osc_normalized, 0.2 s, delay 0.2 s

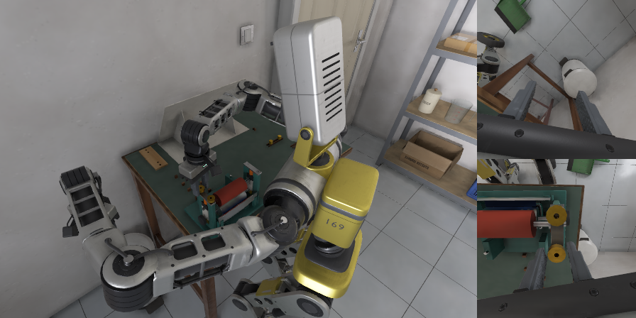R 330 120 184, 0 0 -100, 8 100 0, 31. L 481 371 141, 1 0 -100, 98 20 1, 60. Base. Camera -56 574 805, 37 -66 -65, -86 -50 2

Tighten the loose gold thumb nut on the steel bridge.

[0.002, 0.002, -0.001, -0.001, 0.002, 0.678, 0.43, 0.000, 0.000, 0.000, 0.000, 0.000, 0.000, -0.10, 0.000, 0.000, 0.000]
